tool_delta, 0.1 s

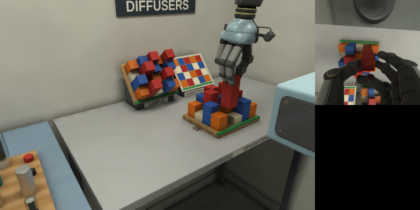R 245 219 743, -7 100 3, -83 -4 -56, 35, tips 0 -28 176, 30 37 178, 0 30 179, -30 -17 149. Base. Camera 1286, -1 40 92, 100 2 0

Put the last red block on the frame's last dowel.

R500500509500500500485t500510497i500499500m500486496r500500499 B500500500
